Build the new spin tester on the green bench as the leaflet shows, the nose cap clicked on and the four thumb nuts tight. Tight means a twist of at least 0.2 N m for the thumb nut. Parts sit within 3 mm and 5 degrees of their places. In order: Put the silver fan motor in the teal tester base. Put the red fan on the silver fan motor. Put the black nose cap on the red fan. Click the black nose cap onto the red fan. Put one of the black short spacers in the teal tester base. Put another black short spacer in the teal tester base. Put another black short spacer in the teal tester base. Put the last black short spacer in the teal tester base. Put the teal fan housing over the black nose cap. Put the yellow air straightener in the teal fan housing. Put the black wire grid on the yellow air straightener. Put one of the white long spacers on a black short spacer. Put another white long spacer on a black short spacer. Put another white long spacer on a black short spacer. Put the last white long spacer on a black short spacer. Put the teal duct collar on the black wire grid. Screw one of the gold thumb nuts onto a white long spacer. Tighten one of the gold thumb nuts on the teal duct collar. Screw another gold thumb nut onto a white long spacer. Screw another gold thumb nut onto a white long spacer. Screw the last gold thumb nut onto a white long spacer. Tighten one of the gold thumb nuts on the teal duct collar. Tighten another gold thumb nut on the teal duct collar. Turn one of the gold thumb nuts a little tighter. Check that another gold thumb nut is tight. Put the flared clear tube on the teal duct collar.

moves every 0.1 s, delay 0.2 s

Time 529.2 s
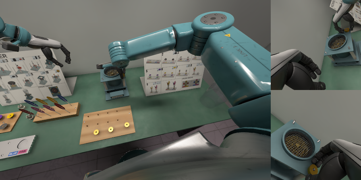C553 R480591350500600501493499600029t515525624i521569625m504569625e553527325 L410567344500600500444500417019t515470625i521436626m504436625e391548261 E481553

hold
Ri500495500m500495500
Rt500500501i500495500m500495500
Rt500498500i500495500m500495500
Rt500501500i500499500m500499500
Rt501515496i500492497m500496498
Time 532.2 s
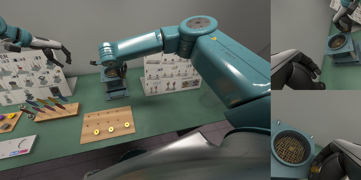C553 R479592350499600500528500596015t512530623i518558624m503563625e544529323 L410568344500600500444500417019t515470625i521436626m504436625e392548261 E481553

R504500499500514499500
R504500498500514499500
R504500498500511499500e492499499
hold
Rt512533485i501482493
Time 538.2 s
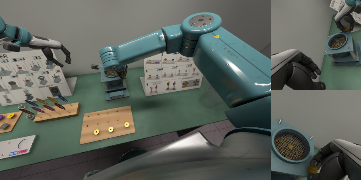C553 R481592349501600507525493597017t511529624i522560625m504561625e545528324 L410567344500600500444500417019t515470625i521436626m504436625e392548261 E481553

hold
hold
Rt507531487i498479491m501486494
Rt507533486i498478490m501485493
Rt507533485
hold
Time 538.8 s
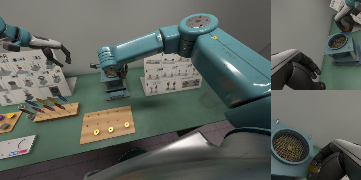C553 R480592349501600507528493596017t514530624i519561625m504562626e544528323 L410567344500600500444500417019t515470625i521436626m504436625e392548261 E481553

hold
R504500498500507499500
R504500499500514499500
R503500498500517499500
R503500498500517500500
R502500498500517500500t511534484
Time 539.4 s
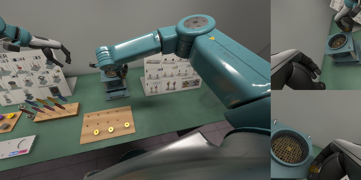C553 R480592349502600506535493593016t512530624i517559624m504561625e541529323 L410567344500600500444500417019t515470625i521436626m504436625e392548261 E481553

R502500498500516499500
R503500497500511499500
R503500497t516535485i502482492
hold
Rt517535485
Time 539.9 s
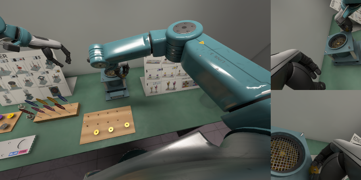C553 R480592350504600505558493582015t507529623i518558624m504561625e535531321 L410567344500600500444500417019t515470625i521436626m504436625e392548261 E481553

Rt514533485
Rt511527490i498485494m500488495
Rt504511497i499494498m500495498
Rt500499500i499500500m500501500
Rt500499500i500501500m501502500
Rt500498500i500501500m501502500
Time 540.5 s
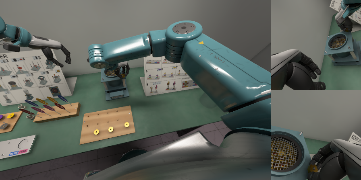C553 R480592349504600505559493581014t512530623i523559625m503561625e534531321 L410567344500600500444500417019t515470625i521436626m504436625e392548261 E481553

Rt500498500i500502500m500502500
Rt501495500i499505500m500505500
Rt502490501i500511500m500509500
Rt503490501i499511500
Rt502495501i499506500
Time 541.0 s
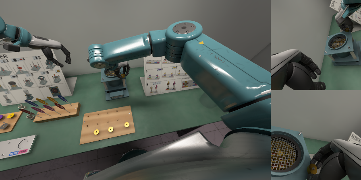C553 R481592349504600505559493580023t512527623i522564625m504566625e534531321 L410567344500600500444500417019t515470625i521436626m504436625e391548261 E481553

Rt501500500
Rt501502500
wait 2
R500493500e500492499
R500486500
R499484499500499500500
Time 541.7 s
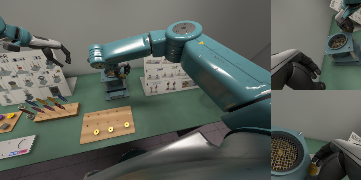C553 R481592349505600505559493580036t515521624i521572625m504572626e534531321 L410567344500600500444500417019t515470625i521436626m504436625e392548261 E481553

R499487497500498500500
R497492493500495500500
R494496488500491500500
R492499482499487500500
R491499479499484500500
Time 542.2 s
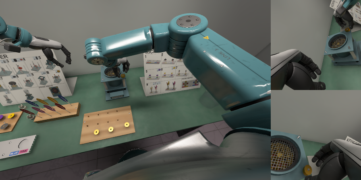C553 R480586348504600506556493583036t515521624i521572625m504572626e535527321 L410568344500600500444500417019t515470625i521436626m504436625e392548261 E481553

R490499478499483500500
R490499477499482500500
R490499476499482500500e501493500
R490499476499482500500
R489499477499483499500
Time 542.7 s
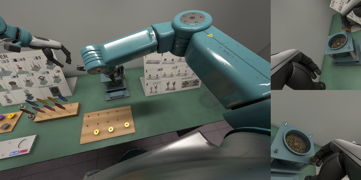C553 R475585336503600505527494596036t515521624i521572625m504572626e537526322 L410567344500600500444500417019t515470625i521436626m504436625e392548261 E481553

R489498477499483500500
R489499476499482500500
R490500477499482500500
R489501477499482500500
R490501476499482500500
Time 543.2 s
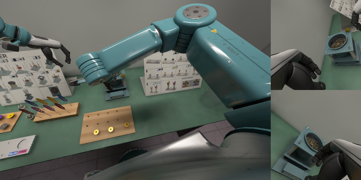C553 R469584323502600505495495600036t515521624i521572625m504572626e537523321 L410567344500600500444500417019t515470625i521436626m504436625e391548261 E481553

R489503476499483500500e496498498
R489506476499484500500
R489508475499484499500
R489510475499484499500
R488511476499484500500
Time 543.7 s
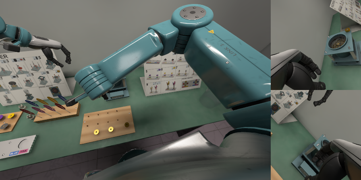C553 R464587310501600504464496593036t515521624i521572625m504572626e535523321 L410567344500600500444500417019t515470625i521436626m504436625e391548261 E481553

R488512475499484500500
R488513474499484500500
R488513474499484500500e489505496
R488514474499484500500
R489513473499484500500
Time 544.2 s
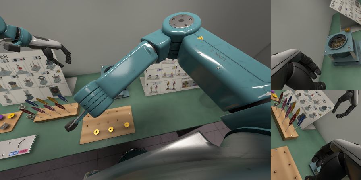C553 R457593297501600503438498579036t515521624i521572625m504572626e530526319 L410567344500600500444500417019t515470625i521436626m504436625e392548261 E481553

R489514474499485500500
R488513474499485500500e491522497
R489513476499485500500e494530498
R490514478499485500500e496531498
R493516484499487500500e500529498
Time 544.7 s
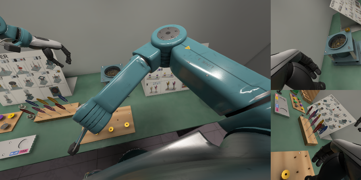C553 R451600283500600502419499558036t515521624i521572625m504572626e524532317 L410568344500600500444500417019t515470625i521436626m504436625e392548261 E481553

R495517489499490501500e504529498
R498519494500491501500e507529499
R500522497500492500500e509528499
R500524499499492500500
R500524500499492500500
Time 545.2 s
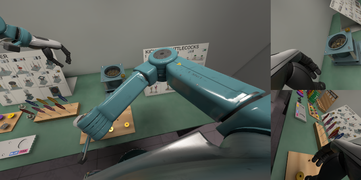C553 R449609276500600501408500540036t515521624i521572625m504572626e524548316 L410567344500600500444500417019t515470625i521436626m504436625e391548261 E481553

R501521500500493500500
R500516500500494500500
R500509500
hold
hold
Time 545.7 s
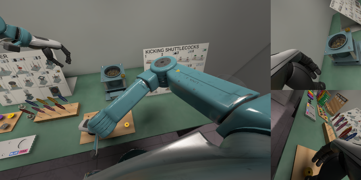C553 R449620276500600500404500528036t515521624i521572625m504572626e527556315 L410567344500600500444500417019t515470625i521436626m504436625e392548261 E481553

hold
R500505500
R500510501
R500511501500499501500
R500509500
R500505500500500500500
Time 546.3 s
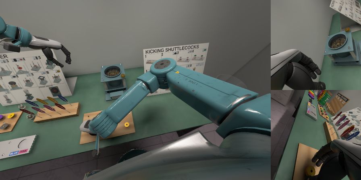C553 R449622276500600500404500528036t515521624i521572625m504572626e527557315 L410567344500600500444500417019t515470625i521436626m504436625e392548261 E481553

R500502500
hold
hold
Rt500505500i500496500m500494500
hold
Rt500505500i500496500m500494500
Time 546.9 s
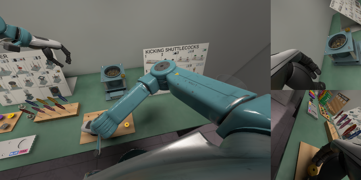C553 R449624276500600500404500527036t515521624i521572625m504572626e528559315 L410567344500600500444500417019t515470625i521436626m504436625e392548261 E481553

Rt500504500i500496500m500494500
Rt500504500i500496500m500494500
Rt500504500i500496500m500494500
Rt500499500i500496500m500499499
Ri500496500m500500499
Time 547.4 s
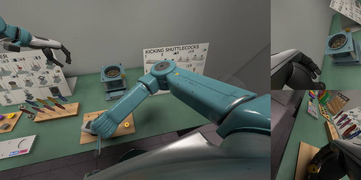C553 R449624276500600500404500527021t515528625i521565625m504563626e528559315 L410567344500600500444500417019t515470625i521436626m504436625e392548261 E481553

Ri500498500
Rt500507499m500497500
Rt500509498m500496499
Rt500507498
Rt500506499i499498499
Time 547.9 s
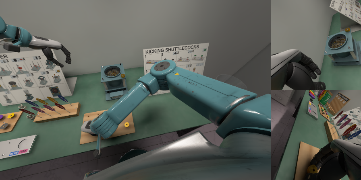C553 R449624276500600500404500527020t515527625i522563625m504562626e528559315 L410567344500600500444500417019t515470625i521436626m504436625e392548261 E481553

R500499500i499497499
R500496500
R500492500
R500490500
R500488500
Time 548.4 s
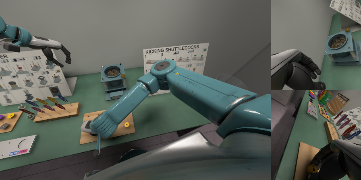C553 R449623276500600500404500527019t515528625i521563625m504562626e528559315 L410567344500600500444500417019t515470625i521436626m504436625e392548261 E481553

R500485500
R500480500e498485504
R500472501
R500467504
R500466511500502500500
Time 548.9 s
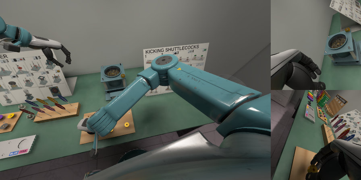C553 R449615276500600500404500527019t515528625i521563625m504562626e528554316 L410567344500600500444500417019t515470625i521436626m504436625e392548261 E481553

R499468520500504500500
R499472532500506500500e512477508
R499475543500507500500
R498478547500508500500
R498479547500509500500
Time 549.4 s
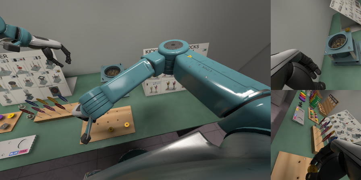C553 R448598287500600500406499534019t515528625i521563625m504562626e531543320 L410567344500600500444500417019t515470625i521436626m504436625e392548261 E481553

R498479548500509500500t500506498i500497499
R498479548500508500500e511485503
R498481548500508500500m501496499
R498483547501508500500t499507499
R499488543501507500500t499506499i500498499
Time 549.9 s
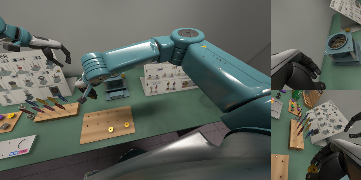C553 R447587312500600500412500547019t515528624i521563625m504562626e538535323 L410567344500600500444500417019t515470625i521436626m504436625e391548261 E481553

R498492540500506500500
R498495540500505500500
R498497540500505500500e497498499
R498499540501505500500
R498499540501504500500t500507499i500497500m500496498
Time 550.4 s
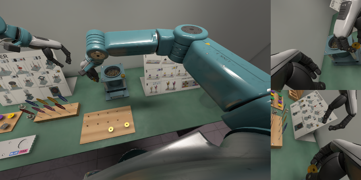C553 R446582335500600500418500557019t515528624i521563625m504562626e539533323 L410567344500600500444500417019t515470625i521436626m504436625e392548261 E481553

R498500540500504500500t501508498
R499500541501505500500i500496499m500495498
R499500540501505501500
R498499539501505501500
R498500534501504500500
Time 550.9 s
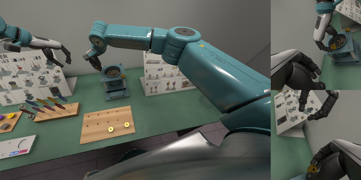C553 R445582356501600500423500564018t516529624i521563625m504561626e534534321 L410567344500600500444500417019t515470625i521436626m504436625e392548261 E481553

R498500528501503500500
R499502519
R500505511500501500500
R500507504500501500500t499507498i499497499m500496498
R499508501t499505499i500498499
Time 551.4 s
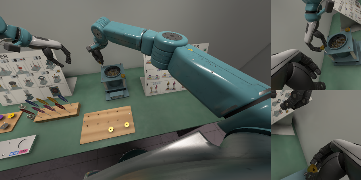C553 R444582370500600500427500568018t516528624i522562625m504561626e525536317 L410567344500600500444500417019t515470625i521436626m504436625e392548261 E481553

R499506500
Ri500498500
Rt500506499m500497499
hold
hold
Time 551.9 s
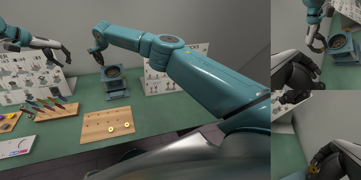C553 R444585371500600500427500569019t515528624i522563625m504561625e523537317 L410567344500600500444500417019t515470625i521436626m504436625e392548261 E481553

R501502501500500502500t500507499
R501505501500500503500
R501505501
R500504500i500497499m501496498
R500503500
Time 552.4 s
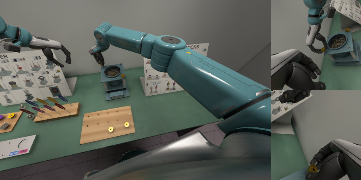C553 R444587371498600500427498568019t516528625i521563625m504561626e525538317 L410567344500600500444500417019t515470625i521436626m504436625e391548261 E481553

R500503500
R500503500
R500503500
hold
hold
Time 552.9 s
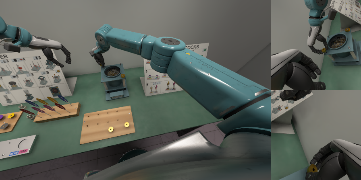C553 R444588371498600500427498569019t516528625i522562625m504561625e525539317 L410567344500600500444500417019t515470625i521436626m504436625e392548261 E481553

hold
R500501500
R500503500
R500504500
R500504501
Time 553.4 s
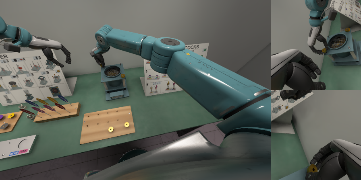C553 R444589372498600500427498569019t516528625i522562625m504561625e525540317 L410567344500600500444500417019t515470625i521436626m504436625e392548261 E481553

R500504501
R500503500
R500503500
R500502501t499507498i499497499
Rm500497499
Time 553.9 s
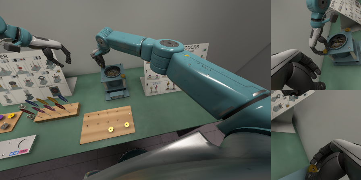C553 R444591372498600500427498568019t516528625i522563625m504561625e524541317 L410567344500600500444500417019t515470625i521436626m504436625e392548261 E481553

Rt499508498
Rt500509498
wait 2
R500501501500507500500t500512496i500494498m500495498e500495501
R500501501500514500500t500514496
R500501501500516500500
R500500501500517500500i499494498
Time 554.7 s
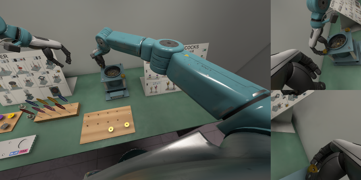C553 R444591372498600500430498571018t516528625i521562625m504561625e524540317 L410567344500600500444500417019t515470625i521436626m504436625e391548261 E481553

R500500500500517500500
R500500500500517500500
R500500501500517500500t500510498i500496499m500497499
R500500500500517500500
R501501500500516500500
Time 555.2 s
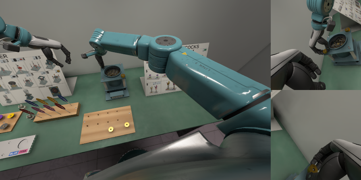C553 R444591371498600501454498589018t515528624i521562625m504560625e521538316 L410567344500600500444500417019t515470625i521436626m504436625e392548261 E481553

R501501500500515500500
R500501500500510500500
hold
hold
Rt501507498i499497499
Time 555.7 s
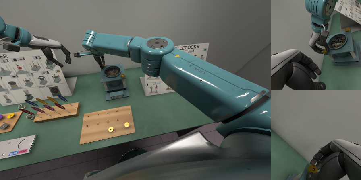C553 R444591371497600501479498598018t515529624i522562625m503561625e515538312 L410567344500600500444500417019t515470625i521436626m504436625e392548261 E481553

Rt500502500i500499500m500499500
Rt500499500i500501500m500501500
Rt500499500i500501500m500501500
Rt500498500i500502500m500502500
Rt500498500i500503500m500503500
Rt500495500i500506500m500507500
Rt500496500m500507500
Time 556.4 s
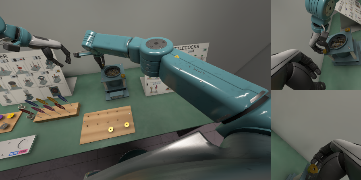C553 R444591371498600501480498598023t515526625i522565625m503563625e515538312 L410567344500600500444500417019t515470625i521436626m504436625e392548261 E481553

hold
Rt501500500m501503500
hold
hold
hold
R500493500t500499500i499502500m500501500
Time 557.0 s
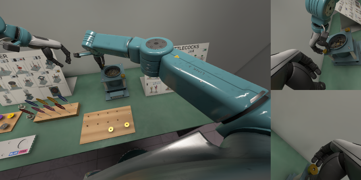C553 R444591371498600501479498598033t515523625i522570625m504571625e515538312 L410567344500600500444500417019t515470625i521436626m504436625e392548261 E481553

R500486500
R501483499
R501485497500498500500t500499500
R502491491500494500500e514490508
R503497485500491499500
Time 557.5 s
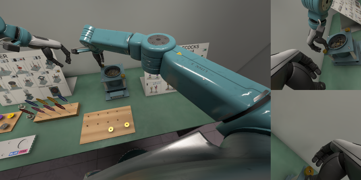C553 R444586371498600501479498598035t515522625i521572625m504572625e515536312 L410567344500600500444500417019t515470625i521436626m504436625e392548261 E481553

R505499479500487499500
R507501474500484500500
R508500472500483500500
R508500470499482500500
R508500469499481500500e527496509
